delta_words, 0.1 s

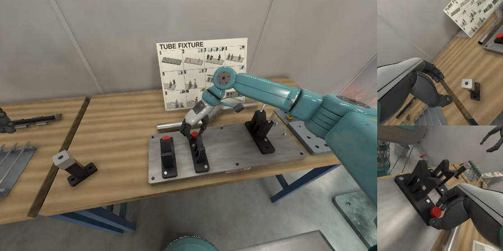R 26 424 339, 1 100 1, -91 1 -41, 33, tips 15 23 125, 21 71 125, 4 71 125. L -409 239 175, 0 100 0, 0 0 -100, 47, tips 15 -16 125, 24 -77 126, 6 -78 125. Base. Camera 1337, 0 75 67, 100 0 0

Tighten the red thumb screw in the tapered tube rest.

R left 1 near 1 ccw 28 tipright 1 close 9t500506500i500496500m500495500 L right 0 open 1t500501500i500500500m500500500 B500500500
